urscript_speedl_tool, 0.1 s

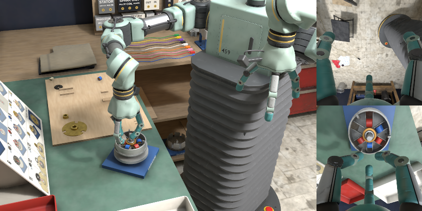R -91 688 886, 0 100 0, 64 0 -77, 29, tips 0 -22 147, 19 11 146, -20 11 146. L 287 468 769, 0 100 0, -73 0 68, 142, tips 0 82 147, 71 -41 147, -71 -41 147. Base. Camera 1601, 1 54 84, 100 -2 0

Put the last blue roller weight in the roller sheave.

speedl(in_tool([0.042, -0.089, -0.015, 0.00, 0.00, -0.23]), a=5) # right
rq_move(204) # right
set_thumb([0.000, 0.000, 0.000]) # right
set_index([0.000, 0.000, 0.000]) # right
set_middle([0.000, 0.000, 0.000]) # right
speedl(in_tool([0.000, 0.000, 0.000, 0.00, 0.00, 0.00]), a=5) # left
rq_move(0) # left
set_thumb([0.000, 0.000, 0.000]) # left
set_index([0.000, 0.000, 0.000]) # left
set_middle([0.000, 0.000, 0.000]) # left
set_base([0.000, 0.000, 0.00])
